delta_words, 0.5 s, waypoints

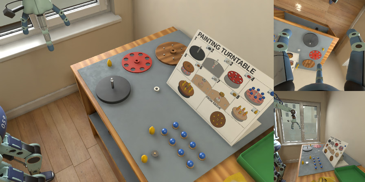R -308 446 644, 0 100 0, -35 0 94, 142, tips 0 -82 147, 71 41 147, -71 41 147. Base. Camera 844, -1 76 65, 100 1 0

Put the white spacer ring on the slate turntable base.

R near 1 B536463520
